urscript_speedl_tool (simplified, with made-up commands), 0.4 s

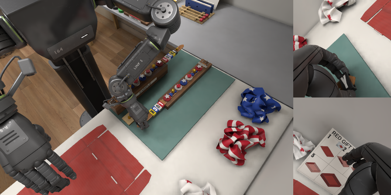R -199 322 91, 0 100 0, 67 0 -74, 81, tips 13 -10 103, 18 89 104, 3 89 105, -11 90 102, -24 88 86. L -92 678 320, 0 100 0, -72 0 69, 27, tips 12 -19 104, 20 -58 105, 5 -59 106, -9 -36 47, -18 -35 42. Base. Camera 723, -8 83 55, 100 9 0

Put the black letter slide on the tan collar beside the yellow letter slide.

right: speedl(in_tool([0.000, 0.000, 0.000, 0.00, 0.00, 0.00]), a=5)
right: rq_move(0)
right: set_thumb([0.000, 0.000, 0.000])
right: set_index([0.000, 0.000, 0.000])
right: set_middle([0.000, 0.000, 0.000])
right: set_ring([0.000, 0.000, 0.000])
right: set_little([0.000, 0.000, 0.000])
left: speedl(in_tool([-0.080, -0.002, -0.001, 0.00, 0.00, 0.00]), a=5)
left: rq_move(217)
left: set_thumb([-0.003, 0.011, 0.003])
left: set_index([0.001, -0.005, 0.002])
left: set_middle([0.000, -0.004, 0.002])
left: set_ring([0.000, 0.000, 0.000])
left: set_little([0.000, 0.000, 0.000])
set_base([0.000, 0.000, 0.000])
